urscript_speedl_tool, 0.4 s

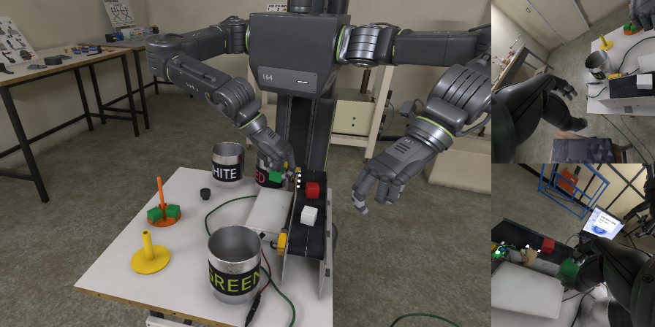R 82 358 614, 7 99 13, 88 0 -48, 25, tips 13 19 104, 20 57 105, 6 57 105, -9 36 47, -18 35 43. L 221 294 406, 0 100 0, 93 0 36, 44, tips 13 -11 104, 20 -68 106, 5 -68 105, -8 -34 55, -19 -34 49. Base. Camera 1196, 1 48 88, 100 -2 0

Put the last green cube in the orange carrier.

speedl(in_tool([-0.029, -0.107, -0.005, -0.11, 0.02, 0.69]), a=5) # right
rq_move(222) # right
set_thumb([0.000, 0.000, 0.000]) # right
set_index([0.000, 0.000, 0.000]) # right
set_middle([0.000, 0.000, 0.000]) # right
set_ring([0.000, 0.000, 0.000]) # right
set_little([0.000, 0.000, 0.000]) # right
speedl(in_tool([0.000, 0.000, 0.000, 0.00, 0.00, 0.00]), a=5) # left
rq_move(114) # left
set_thumb([0.000, 0.000, 0.000]) # left
set_index([0.000, 0.000, 0.000]) # left
set_middle([0.000, 0.000, 0.000]) # left
set_ring([0.000, 0.000, 0.000]) # left
set_little([0.000, 0.000, 0.000]) # left
set_base([0.000, 0.000, 0.000])
